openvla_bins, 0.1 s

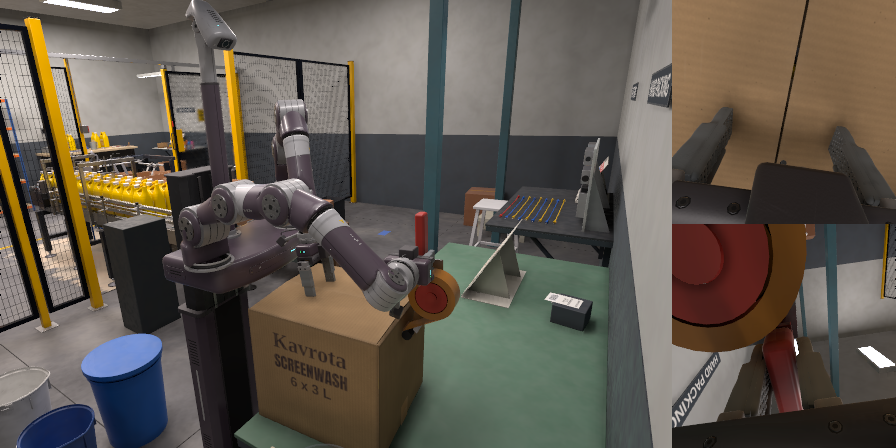R 201 74 911, 50 -20 85, -87 -6 49, 26. L -42 163 1067, 18 96 19, -49 26 -83, 93. Base. Camera 806, -3 -96 -29

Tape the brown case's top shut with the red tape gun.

130 128 127 127 129 127 0 128 127 128 128 128 128 254 128 128 128
